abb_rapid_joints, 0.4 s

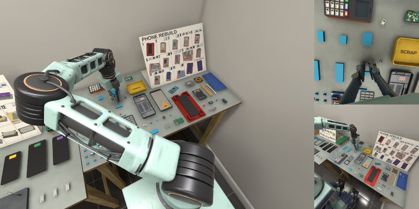R joints -47 70 -68 91 69 69 124, 574 65 23, 0 0 -100, 35 -94 0, 13. Torso joints 332. Base. Camera -13 101 662, 55 -28 -78, -45 -89 0
MoveAbsJ [-47.4,70.0,-67.7,90.8,68.9,68.8,123.9], vmax, fine, tool0;
g_MoveTo 13.5;
Set_torso [332.1];
Set_base [0.0,0.0,0.0];

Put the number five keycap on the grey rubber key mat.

MoveAbsJ [-49.6,66.4,-70.1,92.9,66.1,70.6,125.5], vmax, fine, tool0;
g_MoveTo 9.6;
Set_base [-0.1,0.1,0.0];
